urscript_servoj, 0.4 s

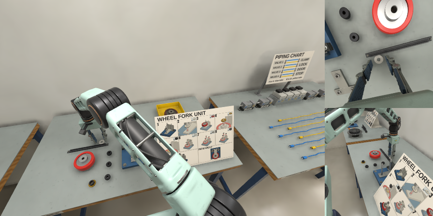R joints -35 64 1 58 -1 58 36, 565 376 36, 0 0 -100, 0 100 0, 48. Torso joints 451. Base. Camera 2 116 715, 73 -17 -66, -23 -97 0
servoj([-0.6069, 1.1197, 0.0116, 1.0072, -0.0130, 1.0165, 0.6198])
rq_move(166)
set_torso([0.451])
set_base([0.000, 0.000, 0.0000])

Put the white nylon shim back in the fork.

servoj([-0.6075, 1.1464, 0.0113, 1.0004, -0.0131, 0.9957, 0.6200])
